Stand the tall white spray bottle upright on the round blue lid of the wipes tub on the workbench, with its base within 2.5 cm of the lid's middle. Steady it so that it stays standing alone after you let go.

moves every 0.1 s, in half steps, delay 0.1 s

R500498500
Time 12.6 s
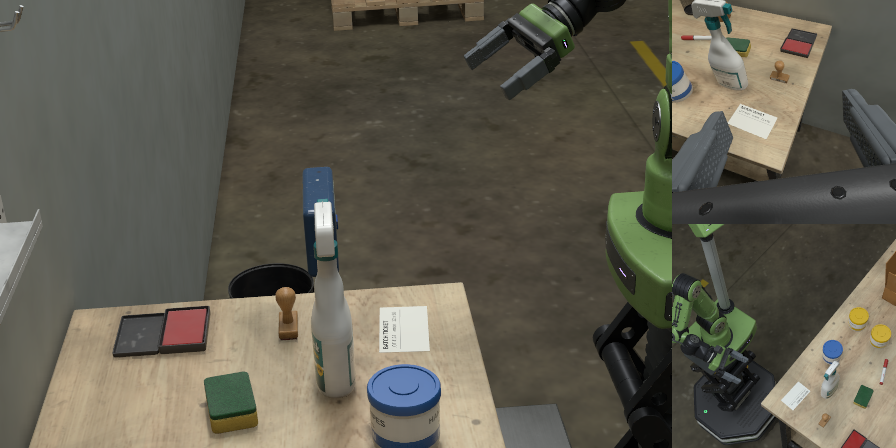C528 R547653656418548469457483589094e619584643

R491500493500496500500
R474502481498488498500
R452504465498478498500
R434506453498470496500
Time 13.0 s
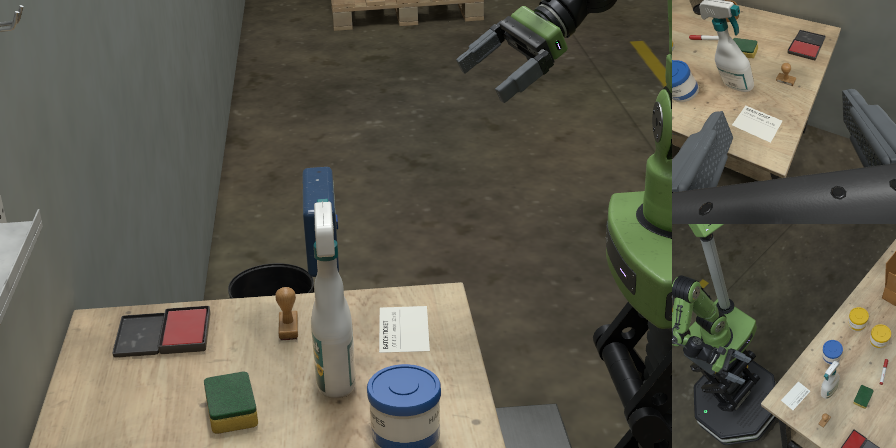C528 R541654652421549462449485585094e617585647

R425508444498466496500
R423508442498466496500
R423506440498466496500
R425506442498464496500
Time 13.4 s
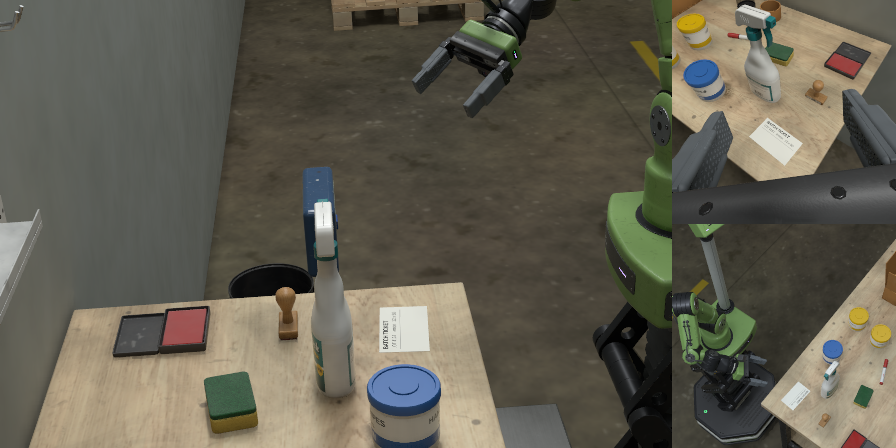C528 R526656641434550444431488571094e609588656

R425506442498464496500
R425506444497466494500
R425508444499466494500
R425508444500466496500
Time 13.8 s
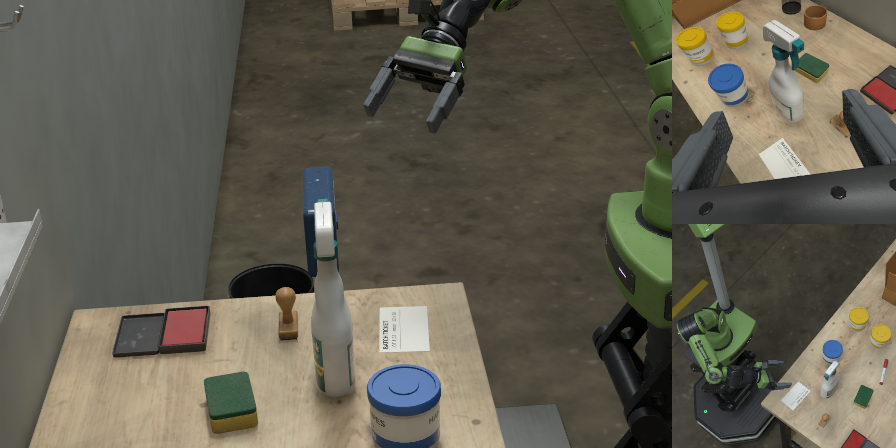C528 R508658627456551426412493548094e588601669

R425508444500466496500
R427506444500464496500
R431510441502464496500
R435514437502466496500
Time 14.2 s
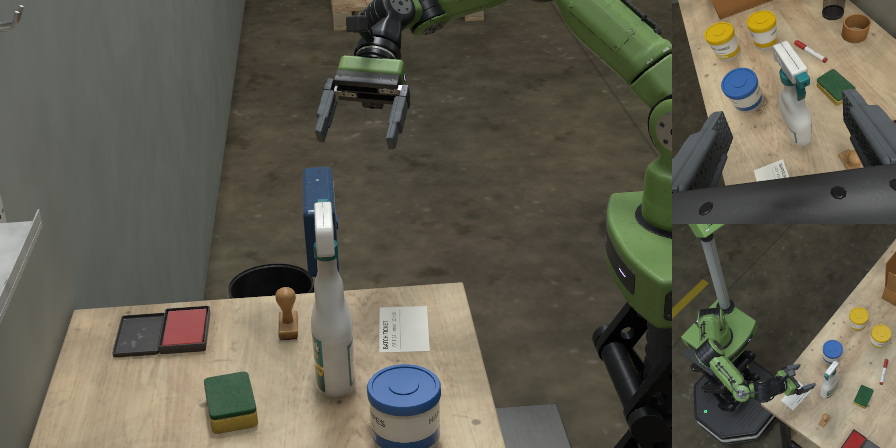C528 R493660617476552418403496525094e570616671

R447520436502470498500e399620439
R463524438502472498500e421596420
R484522447500478498500e445570420
R500518460500484498500
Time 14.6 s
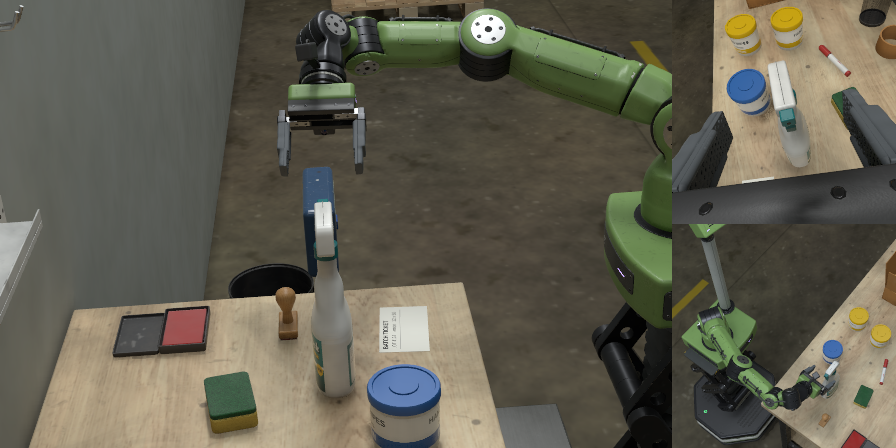C528 R483666602499553415400500501094e546644655

R504510477500490500500
R505504491500496500500
hold
R502496502
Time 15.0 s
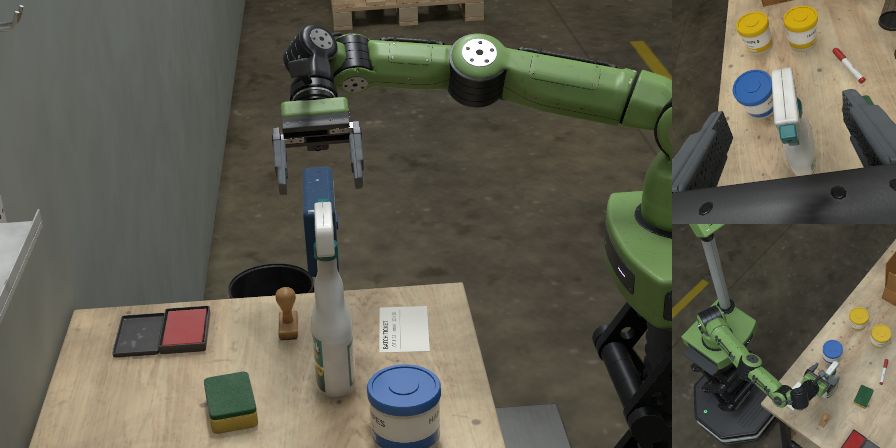C528 R483667599503553415400500496094e544647650

hold
R504498500500500500468
R504510483
R506530459
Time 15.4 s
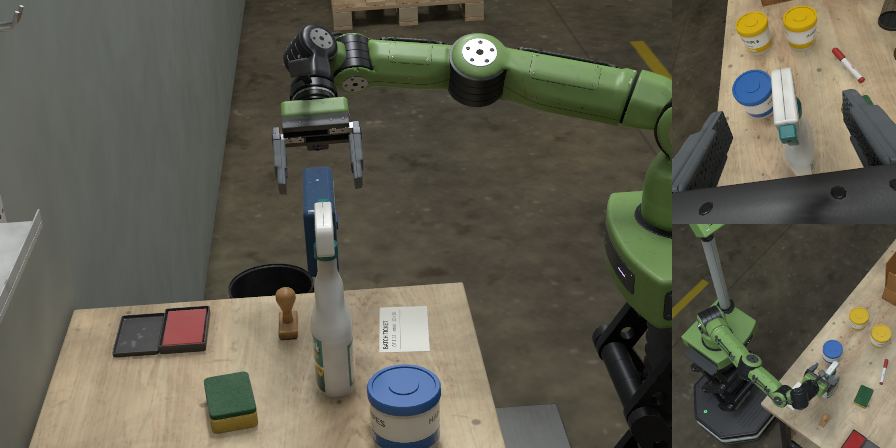C528 R483668599503553415400500497094e544647650

R507544441
R507548437500502500465
R506540447
R506528463
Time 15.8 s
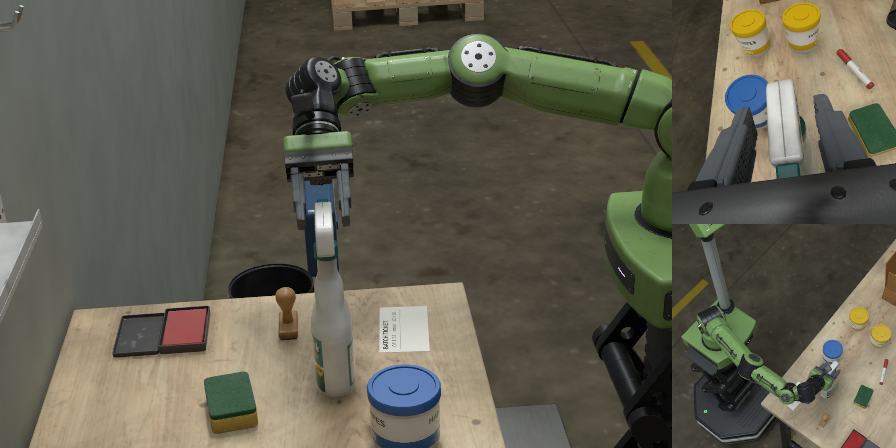C528 R483677587503554416400501497044e543647649

R506514479
R503504492
hold
R504498502500500502460
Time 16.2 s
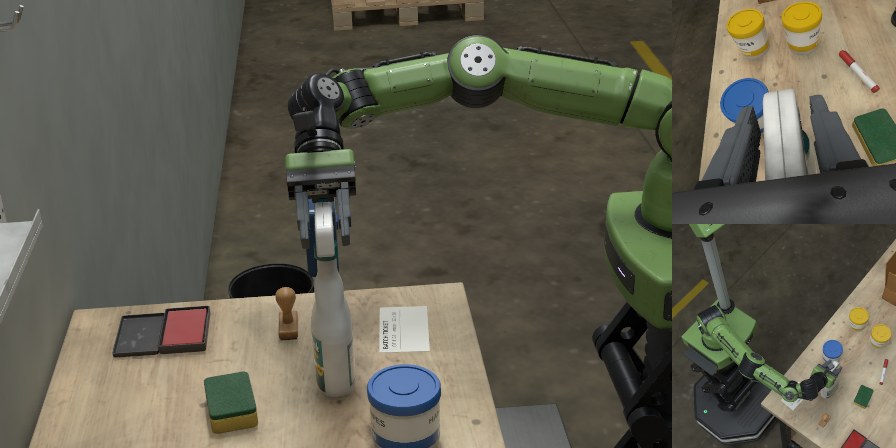C528 R484680582503553416400500497044e543647647

R504498502500500502460
R502498502500500500460
R502496502500500500465
hold
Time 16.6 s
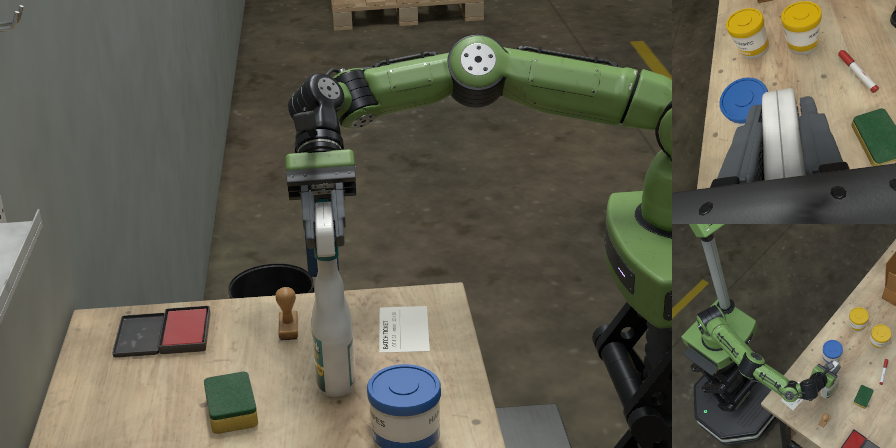C528 R483680582502554416400500497028e543647647

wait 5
R504496502
R506494503
hold
hold
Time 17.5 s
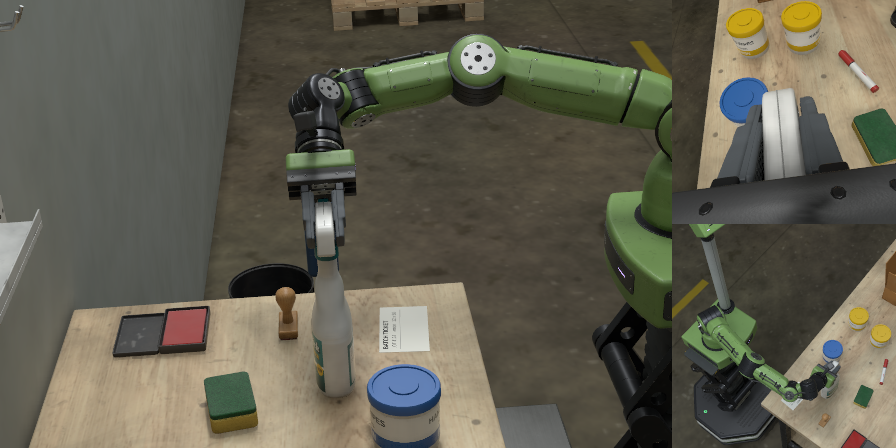C528 R484680583502554416400500497028e543646648

R508476497
R509452493
R513422489
R515402486
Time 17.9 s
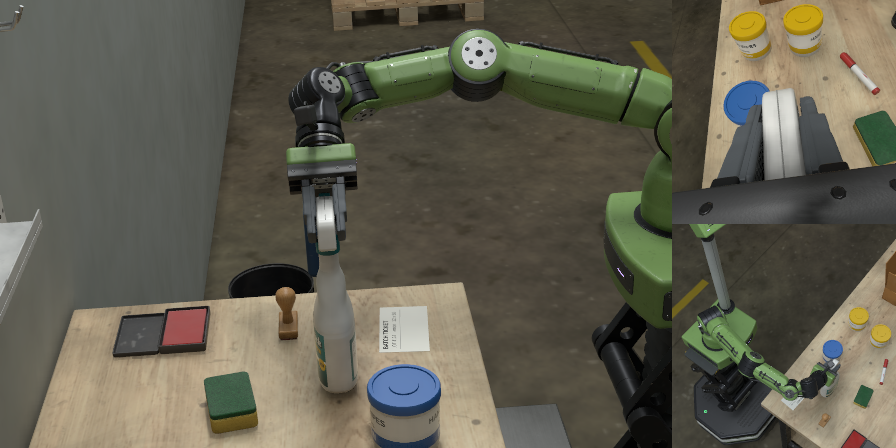C528 R484677582503554416400501497028e544644648

R516396484e506470479
R514404484e503478475
R511430489e502484482
R507450493e501490488
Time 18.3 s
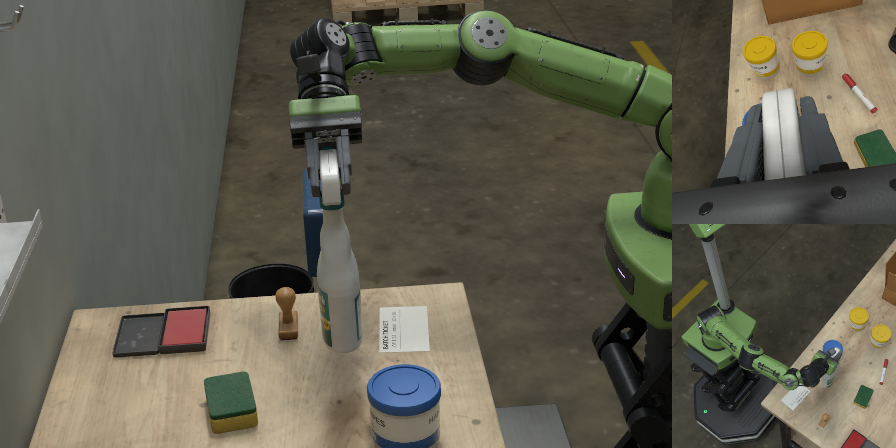C528 R487657578503555416400501497028e545636644

R506474499e499498492
Re500502496
hold
hold
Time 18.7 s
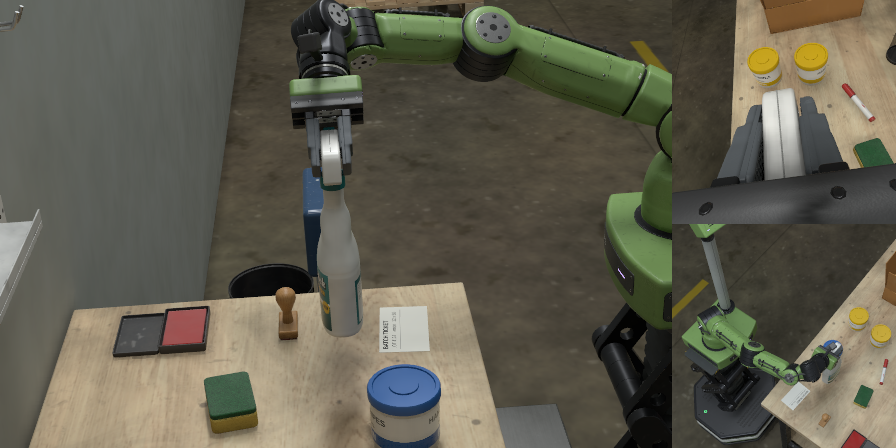C528 R488651577502554416400500497028e546634642

hold
R504494504
R509494493
R521494475
R537494454
R551496436
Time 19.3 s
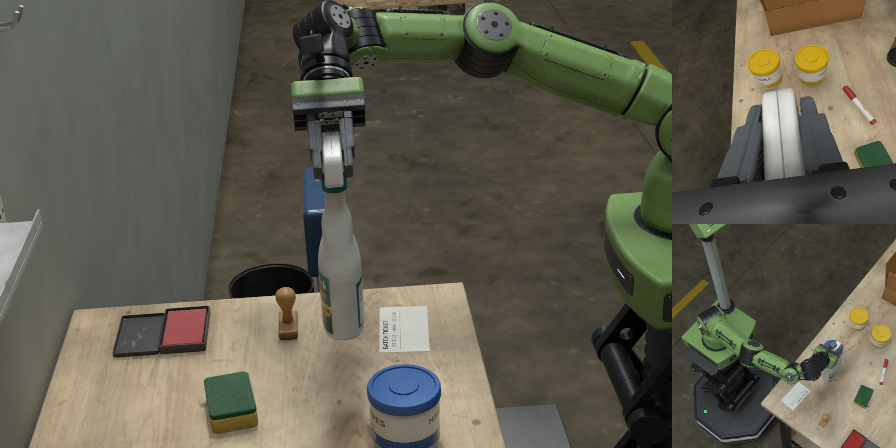C528 R489651574502553415400500497028e547632643

R560496423
R562500421
R554504428
R546506441
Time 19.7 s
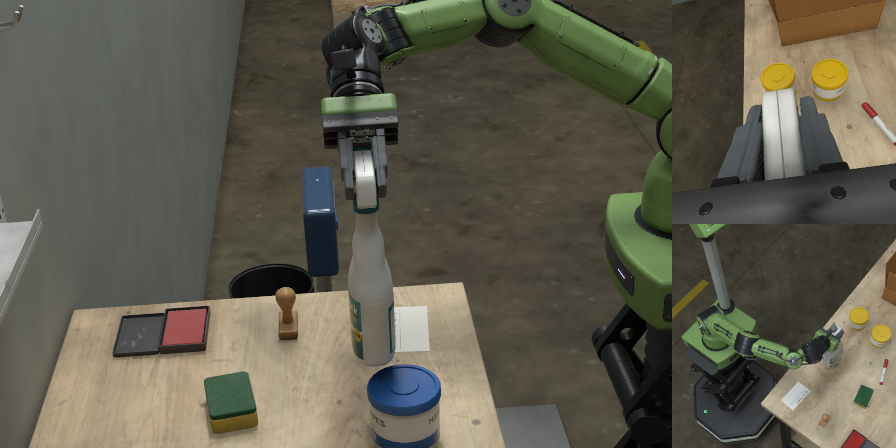C528 R500652558502553415400500497028e553620640

R535504456
R527502471
R517504486
R510508497
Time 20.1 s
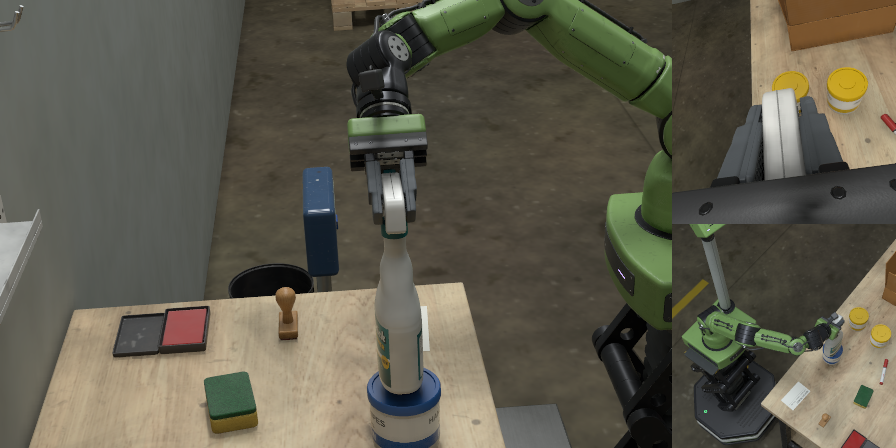C528 R507655547502554416400500497028e556615634

R504508504
R502506504
hold
R504496504
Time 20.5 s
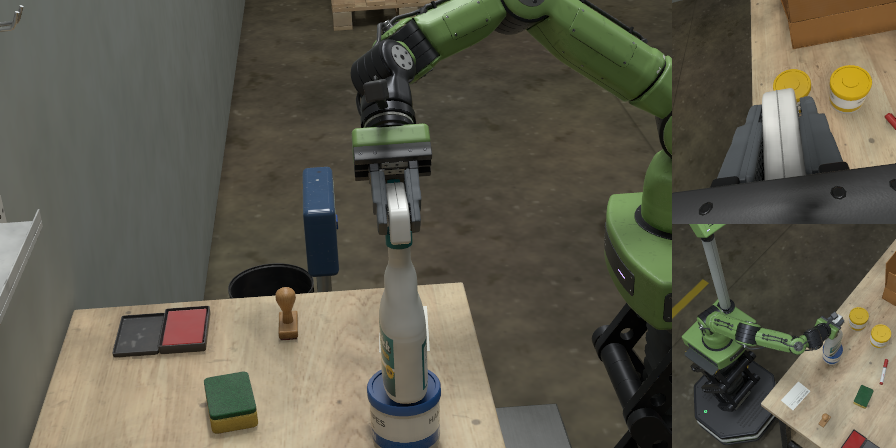C528 R507658546502554416400500497028e555615634

hold
hold
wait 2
R502496502500500500532
hold
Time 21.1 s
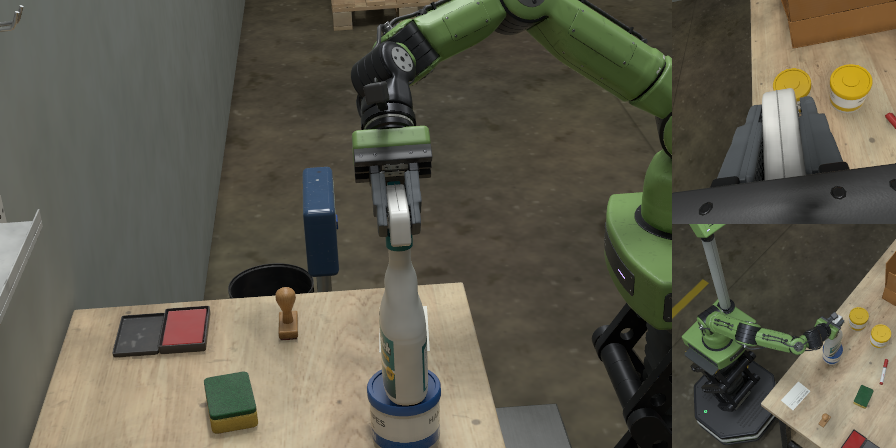C528 R507658546502554416400500497028e555615634

R504496504
hold
hold
hold
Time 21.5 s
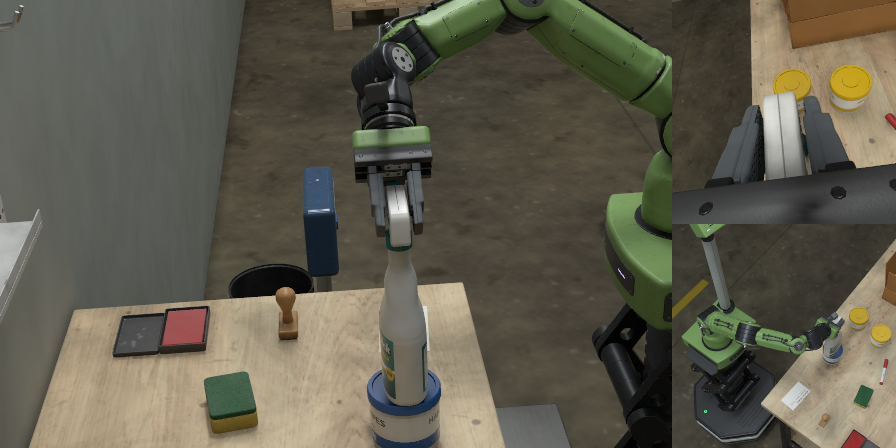C528 R508657546502554416400500497041e556615634

hold
hold
R503496506500500500534
R502486518
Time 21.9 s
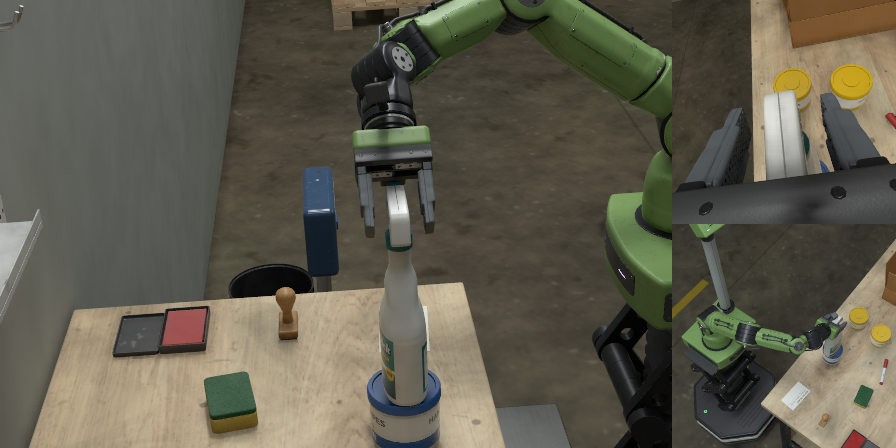C528 R508658546502554416400500497060e555615634

R502472534
R500454558
R500442574
R499436583
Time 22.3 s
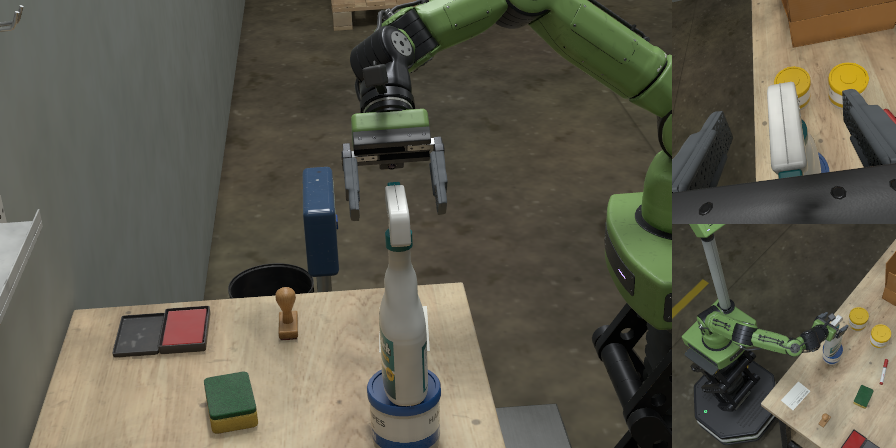C528 R507653552502554416400500497094e557613638

R499436581
R500446568
R502458552
R503476528
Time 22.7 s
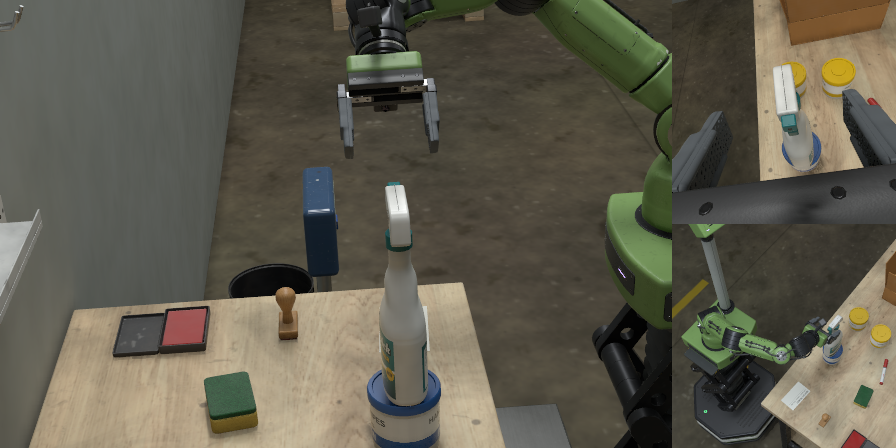C528 R507639570502554416400500498094e561613649

hold
R502498502
hold
R502498502
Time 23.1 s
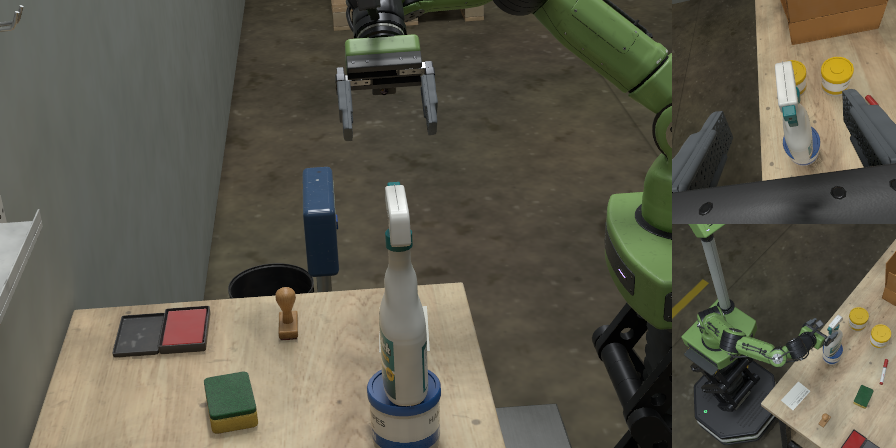C528 R507637572502554416400500497094e561613650

hold
hold
hold
hold
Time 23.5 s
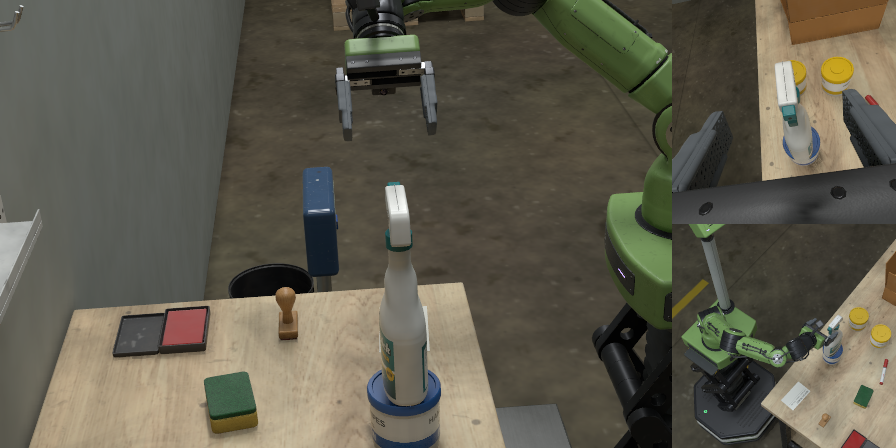C528 R507637572502554416400500497094e560613650

hold
hold
hold
hold
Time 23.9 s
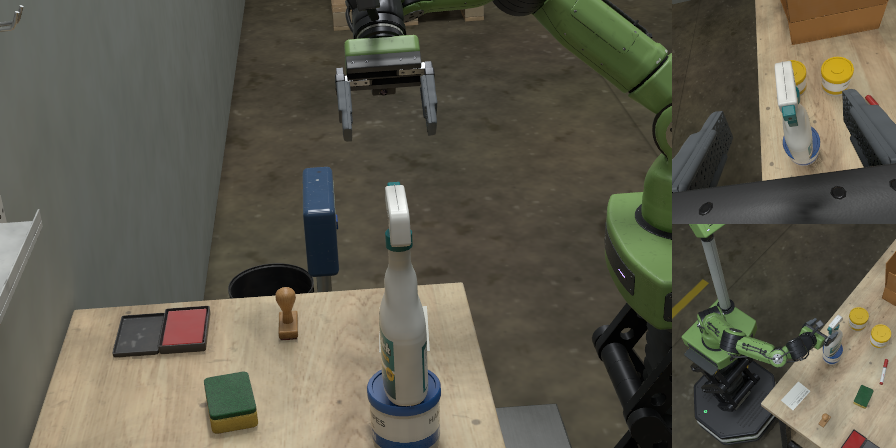C528 R507637572502554416400500497094e560613650

done
